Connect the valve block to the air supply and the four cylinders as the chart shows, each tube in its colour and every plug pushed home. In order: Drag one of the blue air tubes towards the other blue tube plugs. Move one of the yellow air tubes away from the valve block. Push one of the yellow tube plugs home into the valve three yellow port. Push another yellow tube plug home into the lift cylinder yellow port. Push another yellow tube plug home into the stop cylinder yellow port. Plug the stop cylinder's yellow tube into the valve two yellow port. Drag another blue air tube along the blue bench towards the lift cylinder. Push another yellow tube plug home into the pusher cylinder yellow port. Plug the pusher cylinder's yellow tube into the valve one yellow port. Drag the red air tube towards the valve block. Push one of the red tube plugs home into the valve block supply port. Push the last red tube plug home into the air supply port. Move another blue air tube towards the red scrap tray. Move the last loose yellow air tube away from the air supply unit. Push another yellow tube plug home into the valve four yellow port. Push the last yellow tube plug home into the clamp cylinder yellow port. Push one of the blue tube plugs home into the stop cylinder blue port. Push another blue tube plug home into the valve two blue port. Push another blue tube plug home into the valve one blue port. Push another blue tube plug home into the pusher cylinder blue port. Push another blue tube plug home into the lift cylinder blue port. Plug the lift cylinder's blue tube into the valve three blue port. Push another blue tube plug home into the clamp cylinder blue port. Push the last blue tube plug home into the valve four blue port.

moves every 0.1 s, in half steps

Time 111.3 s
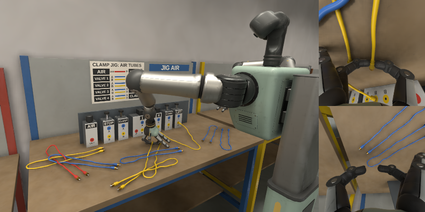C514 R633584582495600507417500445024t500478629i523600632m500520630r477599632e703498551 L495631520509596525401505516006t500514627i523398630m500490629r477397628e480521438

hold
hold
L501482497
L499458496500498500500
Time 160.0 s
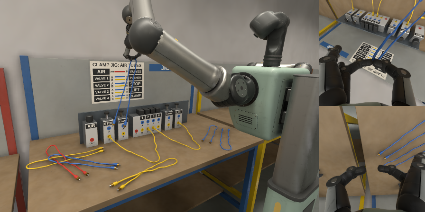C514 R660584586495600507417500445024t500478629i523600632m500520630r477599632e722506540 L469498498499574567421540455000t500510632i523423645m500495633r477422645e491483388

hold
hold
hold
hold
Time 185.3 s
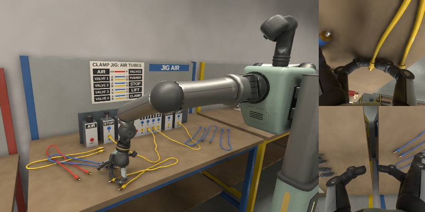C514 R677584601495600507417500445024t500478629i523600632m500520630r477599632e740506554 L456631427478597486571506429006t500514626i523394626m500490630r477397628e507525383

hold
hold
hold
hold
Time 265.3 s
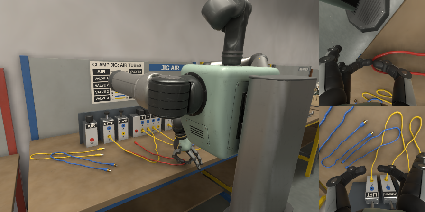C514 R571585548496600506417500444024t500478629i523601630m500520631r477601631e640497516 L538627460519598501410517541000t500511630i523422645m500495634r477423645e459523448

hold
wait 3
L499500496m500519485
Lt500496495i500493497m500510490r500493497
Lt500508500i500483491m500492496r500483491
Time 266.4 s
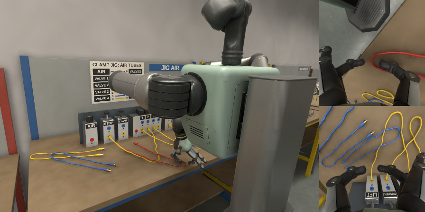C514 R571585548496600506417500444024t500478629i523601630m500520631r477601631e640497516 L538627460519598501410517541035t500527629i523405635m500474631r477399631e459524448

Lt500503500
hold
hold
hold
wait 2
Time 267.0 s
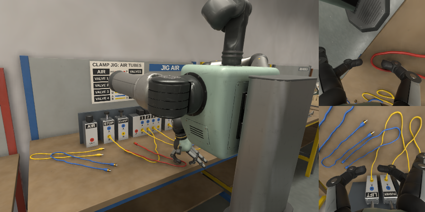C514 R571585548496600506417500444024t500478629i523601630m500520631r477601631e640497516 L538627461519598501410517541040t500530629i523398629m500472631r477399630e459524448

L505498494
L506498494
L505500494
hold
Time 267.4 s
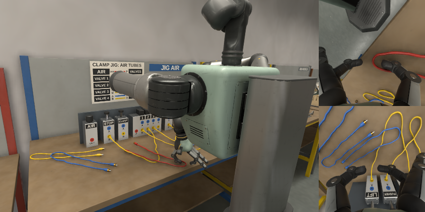C514 R571585548496600506417500444024t500478629i523601630m500520631r477601631e640497516 L539627460519598501410517541040t500530629i523398629m500472631r477399630e460524448

hold
L499494498500498500500
L499478498
L498460501502496499500
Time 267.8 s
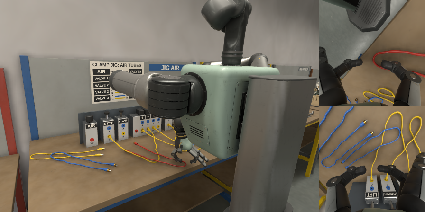C514 R571585548496600506417500444024t500478629i523601630m500520631r477601631e640497516 L539624460519598501410517540040t500530629i523398629m500472631r477399630e460523448

L485442511503488501500e488454489
L464432526504478501500e469444474
L437444547507470502500e454456462
L417468562507464502500e451474457
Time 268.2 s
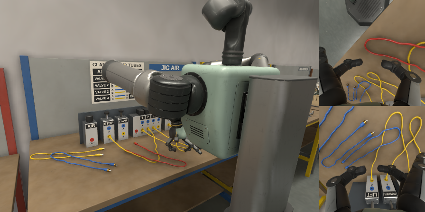C514 R571585548495600506417500444024t500478629i523601630m500520631r477601631e640497516 L530612468517598508404515524040t500530629i523398629m500472631r477399630e454513443

L409480571505462503500
L408486573506462505500
L410488573508462504500
L408488573508460504500e480492477
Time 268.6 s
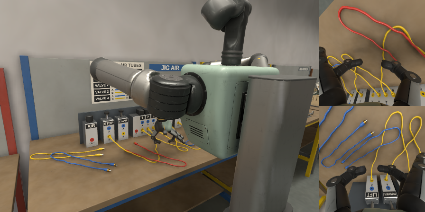C514 R571586548496600506417500444024t500478629i523601630m500520631r477601631e640497516 L510610485511598517401512495040t500530629i523398629m500472631r477399630e445511435

L408490573506460505500
L408492573506462506500
L409496571506462506500
L407496571506462506500e506500506
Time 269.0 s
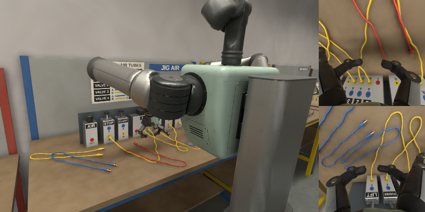C514 R571585548496600506417500444024t500478629i523601630m500520631r477601631e640497516 L492608499503598522405510471040t500530629i523398629m500472631r477399630e443510433

L410496568504462507500
L417496564504464507500
L427504555504468507500
L444510543504474505500
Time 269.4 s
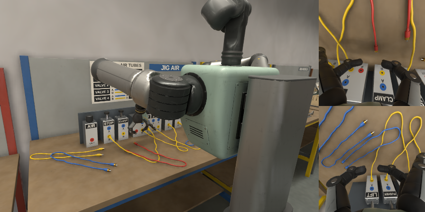C514 R571585548496600506417500444024t500478629i523601630m500520631r477601631e640497516 L472609515491597523417506444040t500530629i523398629m500472631r477399630e446511436

L466518525503480503500
L487524506501488504500
L497516499
L501504497
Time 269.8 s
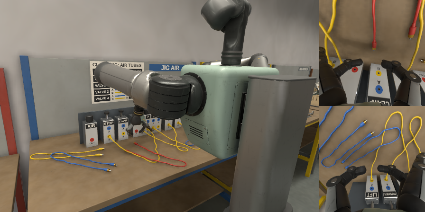C514 R571585548496600506417500444024t500478629i523601630m500520631r477601631e640497516 L469613518488597523422505438040t500530629i523398629m500472631r477399630e448515439

L501498497502500499500
L501498496
hold
hold
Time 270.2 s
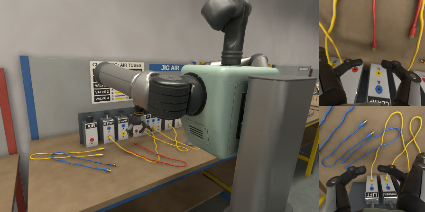C514 R571585548496600506417500444024t500478629i523601630m500520631r477601631e640497516 L469613518488596524422505438040t500530629i523398629m500472631r477399630e448515438

L501512496500496500500t500496500m500502500
L502526493500494500500t500493500m500505500
L504540492500492500500e510522512
L502544493500492500500m500505500
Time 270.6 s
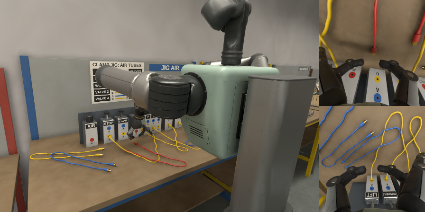C514 R571585548496600506417500444024t500478629i523601630m500520631r477601631e640497516 L470620517487596523425505434031t500525629i523398629m500476631r477399630e449518440

L501544491500494500500m500505500
L502542493500496500500t500498500
L500536494t500500499m500501500
L500530494t500498498i500501501m500506498r500501501
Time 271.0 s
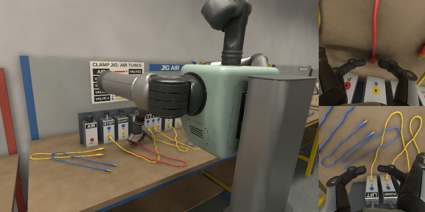C514 R571585548496600506417500444024t500478629i523601630m500520631r477601631e640497516 L469628516487596523427506432025t500523629i523398629m500480631r477396628e450523441

L501524496501500502500t500500499i500499500m500501500r500501500
L501518496t500499499m500503499
L500510494t500499501m500498501r500501501
L500506494r500499500
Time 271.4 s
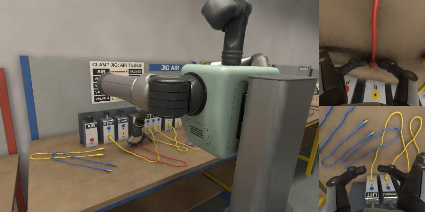C514 R571585548495600506417500444024t500478629i523601630m500520631r477601631e640497516 L470630516486596524427507432022t500522628i523398630m500482630r477396628e449525440

hold
Lt500500501r500503502
Lr500506505
Lt500499501m500502500r500505505
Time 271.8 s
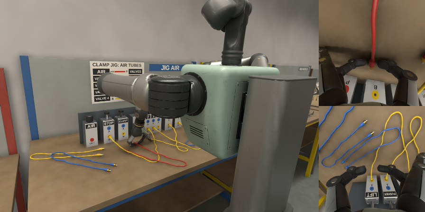C514 R571585548496600506417500444024t500478629i523601630m500520631r477601631e640497516 L469630516486596524427506432023t500521628i523399630m500481631r477395626e450525441

L503508495t500496501m500505500
L502508493495502504500r500503503
Lt500496501m500505500r500504504
Lt500497501m500505500
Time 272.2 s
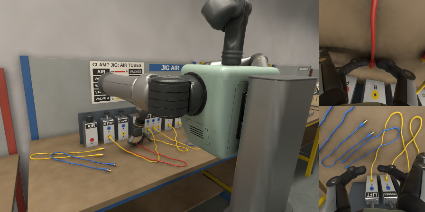C514 R571585548496600506417500444024t500478629i523601630m500520631r477601631e640497516 L469630516485596523427505432015t500518628i523399630m500485631r477393625e450525441

Lt500497501m500505500
Lm500505500
Lt500501500m500501499
Lt500494497i500501500m500512493r500506506
L503508495t500486492i500503503m500523484
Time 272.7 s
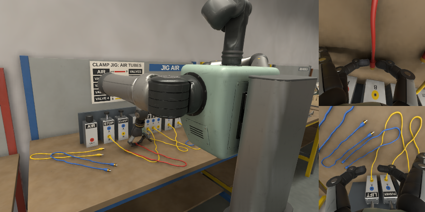C514 R571585548496600506417500444024t500478629i523601630m500520631r477601631e640497516 L469630516485596523427505432010t500516628i523399631m500489630r477393625e450525441

Lt500481488i500506505m500529477
Li500507506r500508507
Lt500481488i500508506r500508507
Li500508506m500528478
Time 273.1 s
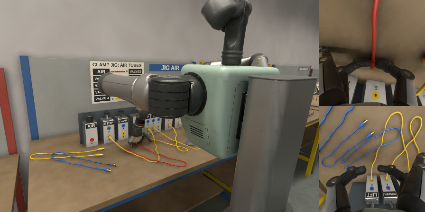C514 R571585548496600506417500444024t500478629i523601630m500520631r477601631e640497516 L470630516486596524427506432006t500515628i523402634m500490630r477396628e450526441

Li500508506
Li500507505m500529477r500506505
hold
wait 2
Lt500481487i500506505r500506505
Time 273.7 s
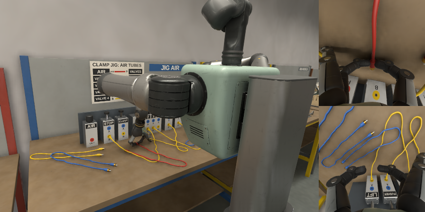C514 R571585548495600506417500444024t500478629i523601630m500520631r477601631e640497516 L470630517487596524427507432006t500514628i523405636m500490630r477398629e449526440

hold
Li500496497r500499499
Li500495495
Li500495496m500530476
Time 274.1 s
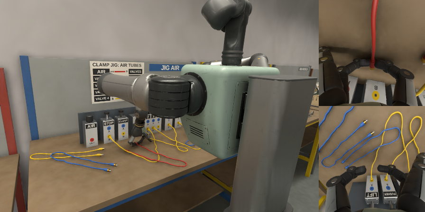C514 R571585548496600506417500444024t500478629i523601630m500520631r477601631e640497516 L470630516486596524427506432006t500514628i523402633m500490630r477395626e450526441

Li500497498
hold
Li500501500
Li500502502
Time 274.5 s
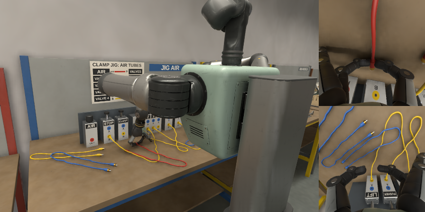C514 R571585548496600506417500444024t500478629i523601630m500520631r477601631e640497516 L470630516486596523427506432006t500514628i523400632m500490630r477394626e450526441

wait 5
Li500502502
Li500505504
Li500507506
Li500509507
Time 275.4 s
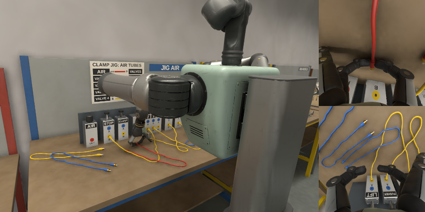C514 R571585548495600506417500444024t500478629i523601630m500520631r477601631e640497516 L470630516486596523427506432006t500514628i523402633m500490630r477394626e450526441

Li500510507
Li500510507
hold
hold
L497484490498500501500
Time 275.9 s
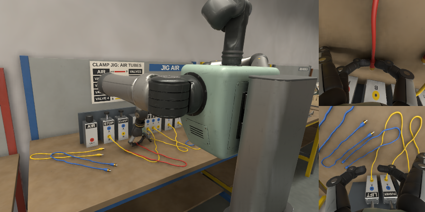C514 R571585548495600506417500444024t500478629i523601630m500520631r477601631e640497516 L470630516487596524427506432006t500514628i523403634m500490630r477394626e450526441

L497458490499502498500
L511432501503506497500i500497498e491460490
L529416512508508491500e493452492
L548418520509512489500
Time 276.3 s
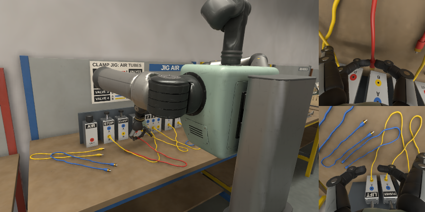C514 R571585548496600506417500444024t500478629i523601630m500520631r477601631e640497516 L472620516490596526425510434006t500514628i523408638m500490630r477396628e446518437

L560426525509516489500i500494495
L565430528508518487500
L560438529508518487500
L526476530506516486500
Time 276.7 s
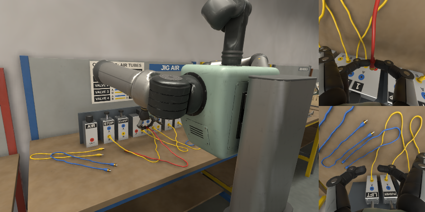C514 R571585548495600506417500444024t500478629i523601630m500520631r477601631e640497516 L485605523503594533420522445006t500514628i523403634m500490630r477396628e447513438

L488516527504512486500
L456550520503506489500
L443566514501502491500
L447570519e507544508
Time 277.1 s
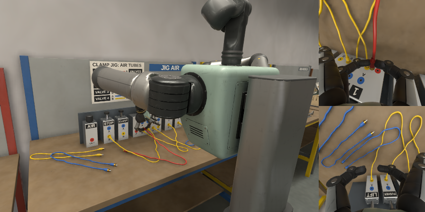C514 R571585548496600506417500444024t500478629i523601630m500520631r477601631e640497516 L480612529514593534418531451006t500514628i523403634m500490630r477396628e446520437

L461560523e519534519
L476542524
L485530517
L492514507500500500500
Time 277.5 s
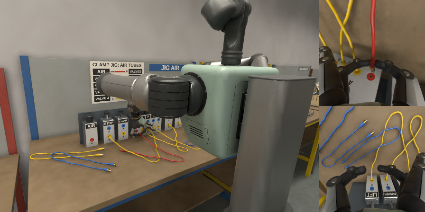C514 R571585548495600506417500444024t500478629i523601630m500520631r477601631e640497516 L474622534515593534418531451006t500514628i523403634m500490630r477396628e449526440

hold
hold
hold
hold
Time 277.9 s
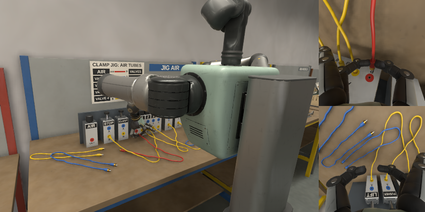C514 R571585548496600506417500444024t500478629i523601630m500520631r477601631e640497516 L474623534515593534418531451006t500514628i523403634m500490630r477396628e450526441

hold
hold
L497490503497506497500
L495482510493508492500
L490486516
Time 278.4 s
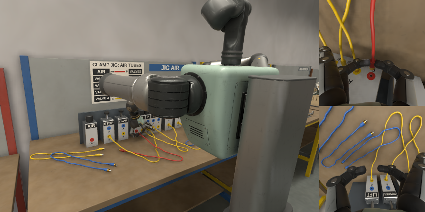C514 R571585548496600506417500444024t500478629i523601630m500520631r477601631e640497516 L473622536517593532418532453006t500514628i523403634m500490630r477396628e452526442

L489494518
L486498517500502500500
L488498514
L490498509
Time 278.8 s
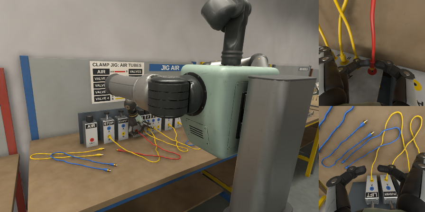C514 R571585548496600506417500444024t500478629i523601630m500520631r477601631e640497516 L471621540520593530417533454006t500514628i523403634m500490630r477396628e456527446

L495498506
L497498503
hold
hold
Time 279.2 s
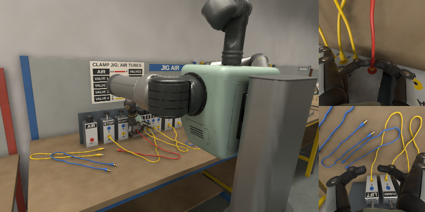C514 R571585548495600506417500444024t500478629i523601630m500520631r477601631e640497516 L470621541520593530417532454006t500514628i523403634m500490630r477396628e458527447

L495496504500498500500
L494496506
L494496506502498499500
hold
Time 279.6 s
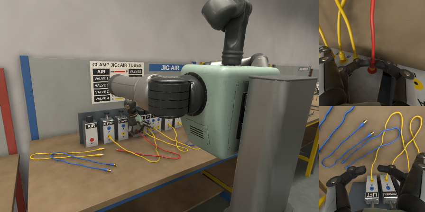C514 R571585548495600506417500444024t500478629i523601630m500520631r477601631e640497516 L470621541520593530418533453006t500514628i523403634m500490630r477396628e458527447

hold
L493496504
L492496507500502500500
L490496509
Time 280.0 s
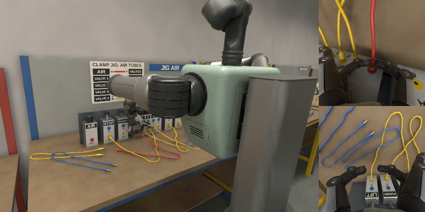C514 R571585548495600506417500444024t500478629i523601630m500520631r477601631e640497516 L470621541520593530418533453006t500514628i523403634m500490630r477396628e459528447

L489496512
L487496512
L487496512
hold
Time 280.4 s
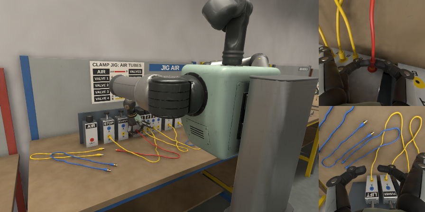C514 R571585548495600506417500444024t500478629i523601630m500520631r477601631e640497516 L469621542520593531417533455006t500514628i523403634m500490630r477396628e460528448

hold
hold
L492494507t500490494i500499499m500517490
L493494504t500500501i500499500m500501500
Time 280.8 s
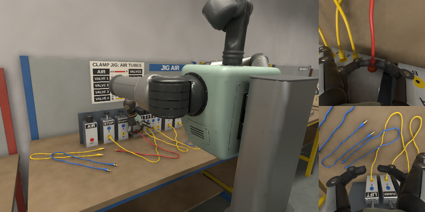C514 R571585548495600506417500444024t500478629i523601630m500520631r477601631e640497516 L469621542520593531417533455006t500514628i523403634m500490630r477396628e459528448

L495496504t500501500
L494496502i500499499m500500499
L496496501t500501499i500499500m500500499
L496496499
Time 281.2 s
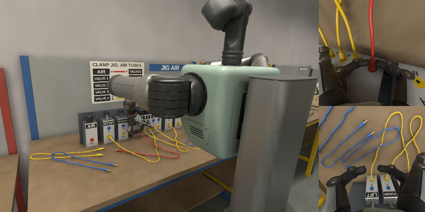C514 R571585548496600506417500444024t500478629i523601630m500520631r477601631e640497516 L469621542520593531417533455010t500516629i523402633m500488631r477397628e459528447

Lt500505500m500496500
L497492497t500509501i500498498m500490500
L497480490497494499500t500509500i500496496m500489499
L495464478498490501500t500504501i500496496m500494500r500501501
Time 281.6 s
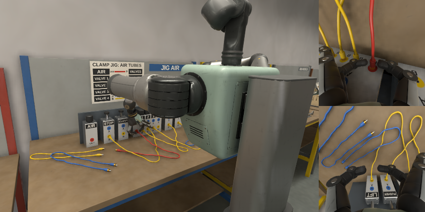C514 R571586548496600506417500444024t500478629i523601630m500520631r477601631e640497516 L469620542520593531417533454023t500522629i523403634m500481631r477397629e457527447

L486452450497482503500t500499500
L475452422494472508500i500497498m500501500
L465460402493460513500t500498500e436458436
L457472392492452513500i500496497m500501500
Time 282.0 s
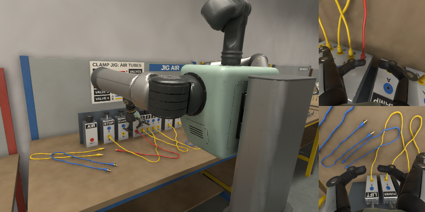C514 R571585548496600506417500444024t500478629i523601630m500520631r477601631e640497516 L464610527507595531427526437025t500522628i523402633m500479630r477398629e444518435

L454480389490450514500i500495496
L452482389488450514500
L454486393487452512500
L455490399487454512500e486480475
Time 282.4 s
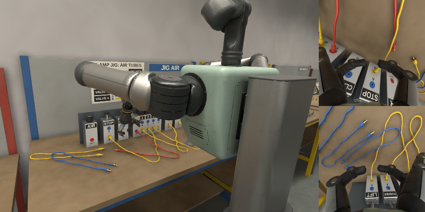C514 R571585548495600506417500444024t500478629i523601630m500520631r477601631e640497516 L454607503487596523453515413024t500522629i523398630m500480630r477398629e435514422

L463502415487460511500e494482487
L473516435488468508500e502484499
L484530463491480505500e507496510
L494530487496490501500
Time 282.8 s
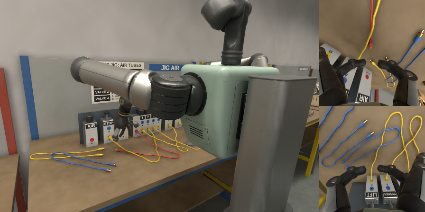C514 R571585548496600506417500444024t500478629i523601630m500520631r477601631e640497516 L447610489477597512475506403024t500522629i523397629m500480630r477398629e434511421

L501520496
L501506497
hold
hold
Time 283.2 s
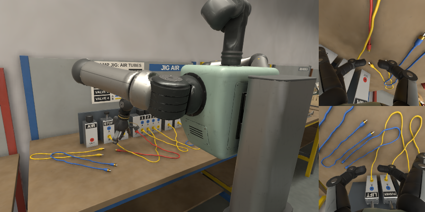C514 R571585548496600506417500444024t500478629i523601630m500520631r477601631e640497516 L447612489477597511476505403024t500522629i523397629m500480630r477398629e434512421

hold
hold
L496510493504504501500
L492524488510508499500
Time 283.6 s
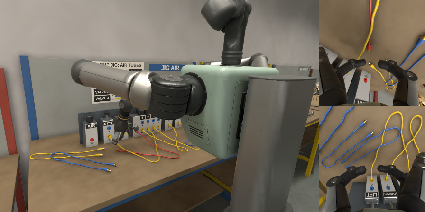C514 R571586548495600506417500444024t500478629i523601630m500520631r477601631e640497516 L447614489477596513474507404024t500522629i523397629m500480630r477398629e433513420

L492534488508506499500
L496538493
L499540498
L503538501
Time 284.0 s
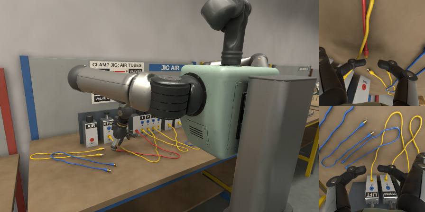C514 R571585548496600506417500444024t500478629i523601630m500520631r477601631e640497516 L446623488478596516472509404024t500522629i523397629m500480630r477398629e432518418

L506528513
L507518521
L507518521502502499500
L504520513e510510520
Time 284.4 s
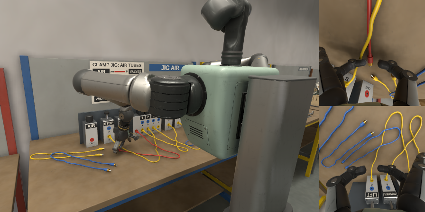C514 R571585548496600506417500444024t500478629i523601630m500520631r477601631e640497516 L447628492478596517472510405024t500522629i523397629m500480630r477398629e434522422

L502520506
L502516499
L501510496
L501504497
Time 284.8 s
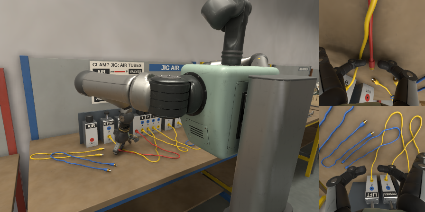C514 R571585548496600506417500444024t500478629i523601630m500520631r477601631e640497516 L447630493478596517472510405023t500521628i523397629m500480630r477398629e435523424

hold
hold
L501506497494500502500t500498501m500503500
L501508497490500503500t500496501m500505500
hold
